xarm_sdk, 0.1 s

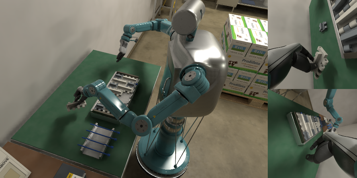R 441 -268 124, 42 0 -91, 0 100 0, 11, tips 16 29 124, 15 65 126, 6 44 74. L 637 158 99, 50 24 -83, -44 90 0, 0, tips 15 -38 124, 16 -59 125, 7 -44 68. Base. Camera 370 902 911, -4 -74 -67, -100 -2 8
right.set_servo_cartesian([440.9, -268.0, 123.9, 179.8, 25.0, -179.9])
right.set_gripper_position(95)
right.move_thumb(15.5, 28.7, 124.2)
right.move_index(15.4, 65.0, 125.6)
right.move_middle(6.4, 43.9, 73.7)
left.set_servo_cartesian([637.1, 157.6, 99.4, -180.0, 33.5, -153.9])
left.set_gripper_position(0)
left.move_thumb(14.9, -37.5, 123.8)
left.move_index(15.7, -59.2, 125.0)
left.move_middle(6.7, -43.7, 68.1)
base.move(0.0, 0.0, 0.0)

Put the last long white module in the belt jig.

right.set_servo_cartesian([440.8, -268.0, 124.0, 179.9, 25.0, -179.9])
right.set_gripper_position(97)
right.move_thumb(14.8, 28.5, 124.2)
right.move_index(14.8, 65.1, 124.9)
right.move_middle(6.3, 44.1, 73.1)
left.set_servo_cartesian([591.2, 138.1, 117.2, -180.2, 33.0, -162.3])
left.move_thumb(16.9, -48.5, 119.8)
left.move_index(17.7, -47.2, 120.9)
left.move_middle(6.6, -43.6, 66.4)
base.move(0.0, 0.2, 0.0)
